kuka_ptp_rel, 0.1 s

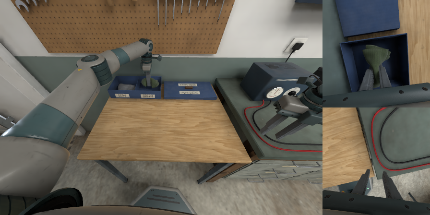R joints 92 79 -77 132 -80 101 -109, 407 -410 142, 0 0 -100, -29 -96 0, 42. L joints 91 14 -90 42 90 -91 -56, 809 176 65, 0 0 -100, -100 -9 0, 15. Torso joints 605. Base. Head 6 46. Camera 135 7 530, 68 8 -73, 11 -99 0

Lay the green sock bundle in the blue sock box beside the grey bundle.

L: PTP_REL {A1 -0.99, A2 -0.18, A3 0.24, A4 -0.81, A5 -0.28, A6 0.82, A7 -0.41}
L: GRIP(54.7)
